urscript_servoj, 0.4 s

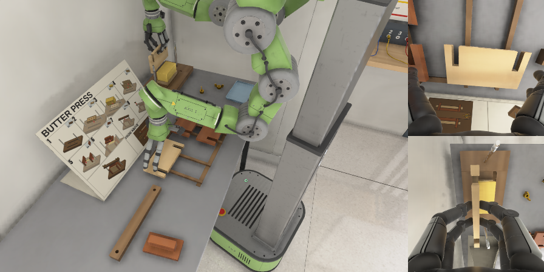R joints -17 44 26 32 133 129 -47, 647 -26 178, -1 -2 -100, -95 -30 1, 5, tips 18 -10 145, 18 11 146, -18 10 145, -18 -11 146. L joints 28 -32 36 104 53 -138 -48, 310 317 44, 0 -1 -100, -31 95 -1, 126, tips 18 101 127, 18 -103 129, -18 -102 129, -18 102 129. Torso joints 760. Base. Camera -200 742 819, 41 -54 -74, -79 -61 0
servoj([-0.2979, 0.7674, 0.4587, 0.5560, 2.3224, 2.2483, -0.8192]) # right
rq_move(245) # right
set_thumb([0.018, -0.010, 0.145]) # right
set_index([0.018, 0.011, 0.146]) # right
set_middle([-0.018, 0.010, 0.145]) # right
set_ring([-0.018, -0.011, 0.146]) # right
servoj([0.4900, -0.5655, 0.6224, 1.8235, 0.9241, -2.4034, -0.8316]) # left
rq_move(0) # left
set_thumb([0.018, 0.101, 0.127]) # left
set_index([0.018, -0.103, 0.129]) # left
set_middle([-0.018, -0.102, 0.129]) # left
set_ring([-0.018, 0.102, 0.129]) # left
set_torso([0.760])
set_base([0.000, 0.000, 0.0000])

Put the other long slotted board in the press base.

servoj([-0.2984, 0.8312, 0.3797, 0.5358, 2.3666, 2.1786, -0.7740]) # right
rq_move(255) # right
set_thumb([0.018, 0.018, 0.127]) # right
set_index([0.018, -0.032, 0.114]) # right
set_middle([-0.018, -0.030, 0.116]) # right
set_ring([-0.018, 0.029, 0.117]) # right
servoj([0.5564, -0.5539, 0.5762, 1.8428, 0.8945, -2.3688, -0.9817]) # left
set_middle([-0.018, -0.102, 0.128]) # left
